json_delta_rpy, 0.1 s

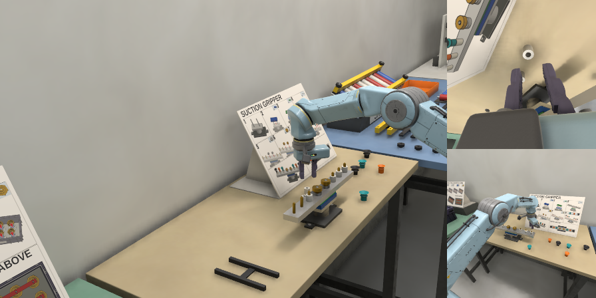R 735 -126 67, -1 0 -100, -71 -70 0, 27. Base. Camera 28 1241 715, 56 -76 -34, -81 -58 -5

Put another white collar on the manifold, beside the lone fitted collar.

{"arm": {"position": {"x": 0.1, "y": -0.1, "z": -3.1}}}
